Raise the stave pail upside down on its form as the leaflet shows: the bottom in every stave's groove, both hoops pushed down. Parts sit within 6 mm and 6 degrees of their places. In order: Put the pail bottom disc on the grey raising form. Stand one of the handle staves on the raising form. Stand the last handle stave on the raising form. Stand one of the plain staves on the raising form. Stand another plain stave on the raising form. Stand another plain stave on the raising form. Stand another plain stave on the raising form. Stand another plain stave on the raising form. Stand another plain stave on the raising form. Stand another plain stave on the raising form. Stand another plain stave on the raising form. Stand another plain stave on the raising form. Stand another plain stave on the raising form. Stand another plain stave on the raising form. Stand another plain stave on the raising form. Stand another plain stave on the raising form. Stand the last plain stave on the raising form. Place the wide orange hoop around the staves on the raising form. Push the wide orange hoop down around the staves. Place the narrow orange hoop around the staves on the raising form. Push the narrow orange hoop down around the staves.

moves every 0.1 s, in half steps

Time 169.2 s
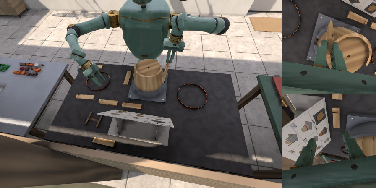C558 R421682388546581464508536593056e371639476 L534652401484595475401485506011e607621438

R412560509513504518500 L537542552517482484500
R411562512511506519500 L523546555517482484500
R413560511511506519500 L508548556516484486500
R413562511513504518500 L494548555516484486500
R415562510513504518500 L485546549517486488500
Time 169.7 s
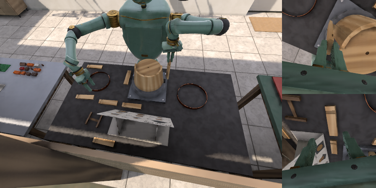C558 R397699391531591473507526596056e370643478 L537665416500599488401498489011e607622438

R416564509514504520500 L478542543515486489500
R417566511516504521500 L477538537514488492500
R420570512519506522500 L478532530514490492500
R424570511522508523500 L480526520512490492500
R432572511525508526500e533514452 L482522513507492497500
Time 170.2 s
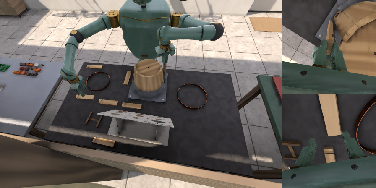C558 R375718394511599490508509599056e374648472 L530674423509600500403508479011e598625430

R450560510522506525500 L485516507504496498500
R474538505515504519500 L493508503
R488522503509502511500 L496502502
L498500501
hold
